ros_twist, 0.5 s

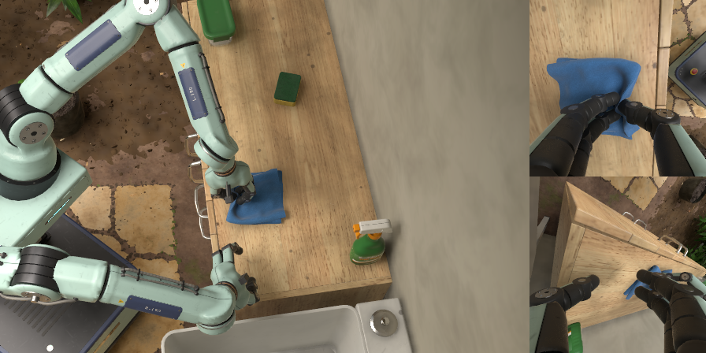R 646 297 882, -20 59 -78, -87 27 42, 60, tips 0 -42 176, 15 40 178, -15 40 178. L 504 460 852, 10 10 -99, -70 -70 -15, 0, tips 0 11 177, 15 -6 178, -15 -5 178. Camera 1002 -119 2509, -25 36 -90, 81 59 1

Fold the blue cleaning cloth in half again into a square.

right_twist: {linear: {x: 0.000, y: 0.000, z: 0.000}, angular: {x: 0.00, y: 0.00, z: 0.00}}
right_gripper: {position: 0.060}
right_thumb: {thumb_x: 0.000, thumb_y: 0.000, thumb_z: 0.000}
right_index: {index_x: 0.000, index_y: 0.000, index_z: 0.000}
right_middle: {middle_x: 0.000, middle_y: 0.000, middle_z: 0.000}
left_twist: {linear: {x: 0.001, y: 0.002, z: -0.003}, angular: {x: 0.00, y: 0.01, z: -0.01}}
left_gripper: {position: 0.022}
left_thumb: {thumb_x: 0.000, thumb_y: 0.082, thumb_z: 0.034}
left_index: {index_x: 0.000, index_y: -0.080, index_z: 0.025}
left_middle: {middle_x: 0.000, middle_y: -0.082, middle_z: 0.024}
